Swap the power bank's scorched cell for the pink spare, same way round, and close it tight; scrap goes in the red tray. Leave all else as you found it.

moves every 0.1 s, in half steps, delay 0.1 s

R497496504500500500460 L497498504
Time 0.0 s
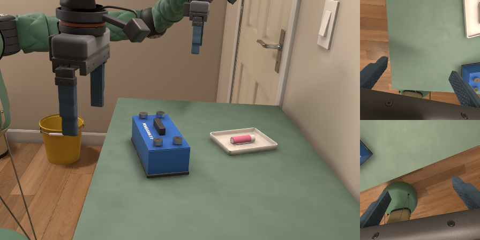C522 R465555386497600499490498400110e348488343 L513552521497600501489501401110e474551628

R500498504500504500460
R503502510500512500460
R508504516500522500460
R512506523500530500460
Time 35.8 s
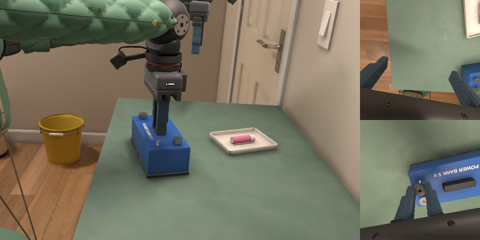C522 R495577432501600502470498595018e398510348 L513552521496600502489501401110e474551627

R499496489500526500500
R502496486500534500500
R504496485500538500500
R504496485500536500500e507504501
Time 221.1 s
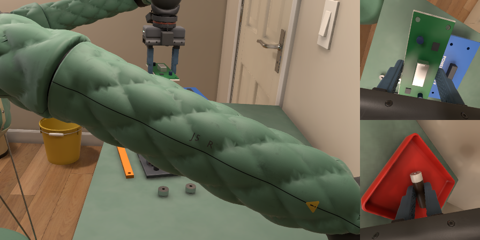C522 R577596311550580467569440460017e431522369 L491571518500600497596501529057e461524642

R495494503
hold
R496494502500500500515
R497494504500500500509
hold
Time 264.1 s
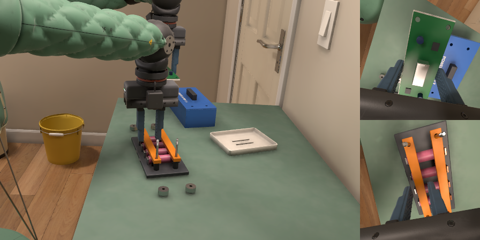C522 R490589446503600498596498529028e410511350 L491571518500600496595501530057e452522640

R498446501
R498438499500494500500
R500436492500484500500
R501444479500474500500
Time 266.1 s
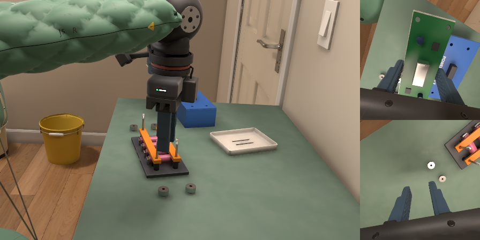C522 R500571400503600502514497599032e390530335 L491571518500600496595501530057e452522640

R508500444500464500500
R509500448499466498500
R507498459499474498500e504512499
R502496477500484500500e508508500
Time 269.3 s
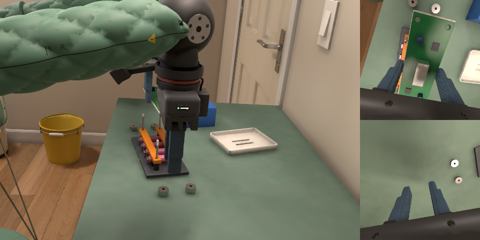C522 R502571387502600503484497599032e387535333 L494571456500600496595502530057e466520582

L494508454
L493520460
L493528475
L497526488
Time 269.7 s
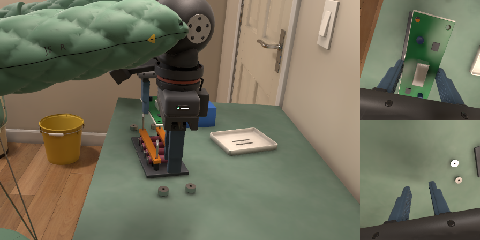C522 R502571387502600503484497599032e387535333 L493575448500600496595502530057e466521575

L498518499
L499510502
L499504502
L497502503
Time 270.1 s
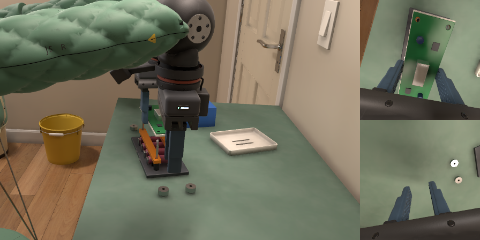C522 R502571387502600503484498599032e387535333 L493579447500600496595501530057e467524573

L497502503
hold
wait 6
L499498502
L499500502
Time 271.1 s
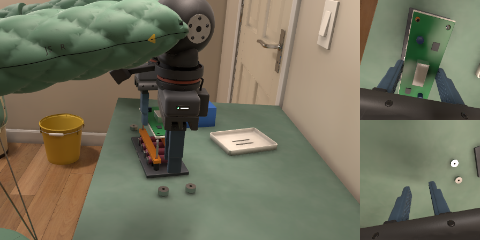C522 R502571387502600503484497599032e387535333 L493580447500600496595501530057e467524574

hold
L498500501
hold
hold
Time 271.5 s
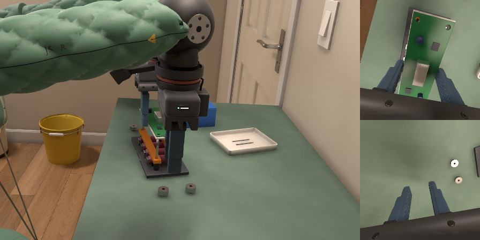C522 R502571387502600503484497599032e387535333 L493581447500600496595501530057e467525573

hold
hold
L497498503500502500500
L497502503
L497504503
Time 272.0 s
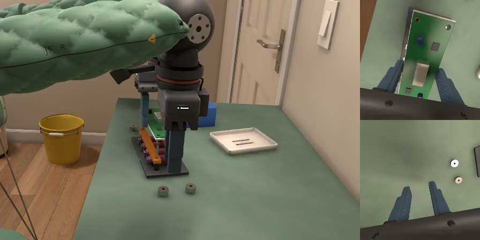C522 R502571387502600503484497599032e387535333 L493581447500600496596501529057e467525573

L498502501
L498500501
hold
hold
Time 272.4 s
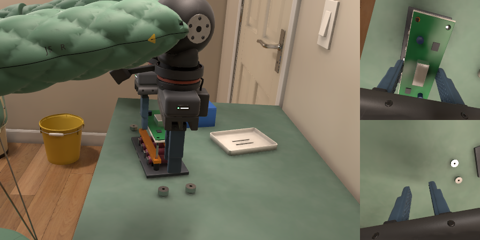C522 R502571387502600503484497599032e387535333 L493582447500600496596502529057e467525573

hold
L497498503
L497500503
L497504503
L499504502
L499502502
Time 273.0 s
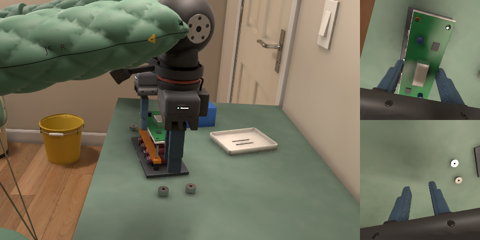C522 R502571387502600503484497599032e387535333 L493583447500600496596502529057e468526574

L499500502
hold
hold
hold
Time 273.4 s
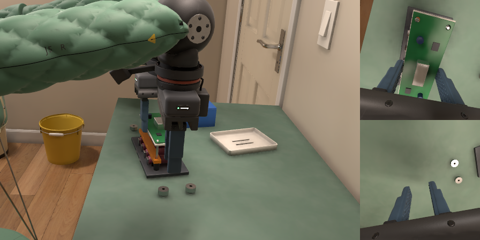C522 R502571387502600503484497599032e387535333 L493584447500600496596502529057e468526574

L498500501
L498504501
L498508501
L499510502
L499510502
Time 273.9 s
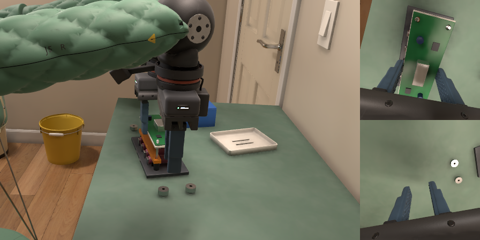C522 R502571387502600503484497599032e387535333 L493586447500600496596502529057e468527573

L499510502
L496512501
L496512501
L499512502
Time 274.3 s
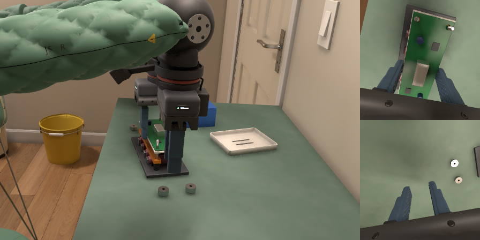C522 R502571387502600503484497599032e387535333 L493589447500600496596501529057e468529573

L499510502e501510487
L497508503
L497504503
hold
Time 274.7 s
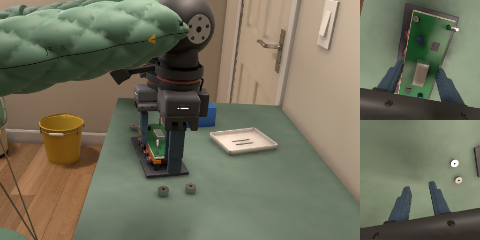C522 R502571387502600503484497599032e387536333 L493592447500600496596501529057e468529573

hold
L497502503500500500515
hold
hold
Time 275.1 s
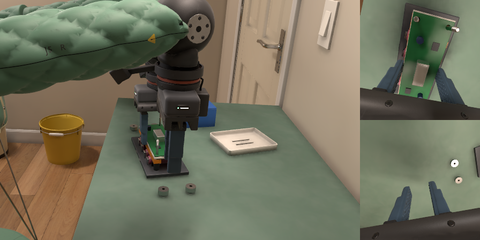C522 R502571387502600503484497599032e387536333 L493592447500600496596501529068e468529574

L498498501
hold
hold
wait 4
L499482502
